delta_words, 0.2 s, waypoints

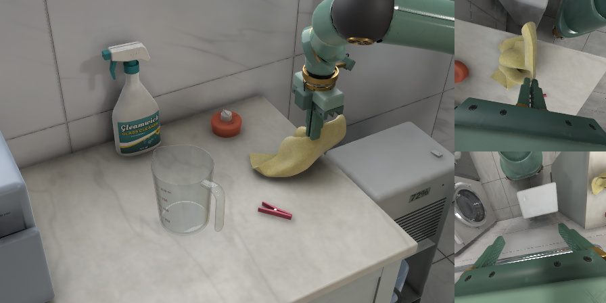R 512 595 1358, 0 100 0, -87 0 -49, 110. L 189 823 1077, 0 100 0, 49 0 -87, 4. Camera 1750, 1 63 78, 100 -1 0

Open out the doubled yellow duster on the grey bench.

R right 0 L right 7 down 8 near 10 tipaway 0 close 4
